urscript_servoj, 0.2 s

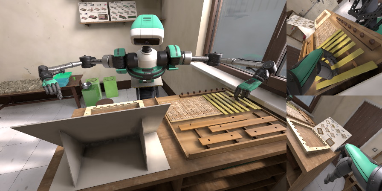R joints 115 115 -91 86 150 -71 -77, 413 -556 112, 38 30 -88, 69 54 48, 72, tips 15 -12 123, 15 105 124, 6 44 74, -10 40 66, -21 39 60. L joints 93 80 -69 60 121 -102 -101, 467 546 34, 0 0 -100, -10 100 0, 15, tips 15 -32 124, 23 -62 125, 6 -62 125, -10 -40 61, -21 -39 55. Torso joints 106. Base. Camera 1113 -102 476, -87 5 -49, 8 100 -4
servoj([2.0022, 2.0138, -1.5941, 1.5083, 2.6197, -1.2360, -1.3378]) # right
rq_move(64) # right
set_thumb([0.015, -0.012, 0.123]) # right
set_index([0.015, 0.105, 0.124]) # right
set_middle([0.006, 0.044, 0.074]) # right
set_ring([-0.010, 0.040, 0.066]) # right
set_little([-0.021, 0.039, 0.060]) # right
servoj([1.6232, 1.4006, -1.2016, 1.0393, 2.1153, -1.7855, -1.7546]) # left
rq_move(216) # left
set_thumb([0.015, -0.032, 0.124]) # left
set_index([0.023, -0.062, 0.125]) # left
set_middle([0.006, -0.062, 0.125]) # left
set_ring([-0.010, -0.040, 0.061]) # left
set_little([-0.021, -0.039, 0.055]) # left
set_torso([0.106])
set_base([0.000, 0.000, 0.0000])

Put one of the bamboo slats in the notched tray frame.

servoj([2.0024, 2.0136, -1.5948, 1.5072, 2.6202, -1.2365, -1.3388]) # right
rq_move(65) # right
set_index([0.015, 0.106, 0.124]) # right
servoj([1.6518, 1.4134, -1.1727, 1.0959, 2.1112, -1.8072, -1.6855]) # left
rq_move(254) # left
set_thumb([0.017, -0.050, 0.118]) # left
set_index([0.022, -0.052, 0.122]) # left
set_middle([0.005, -0.054, 0.122]) # left
set_ring([-0.010, -0.040, 0.059]) # left
set_little([-0.021, -0.039, 0.054]) # left
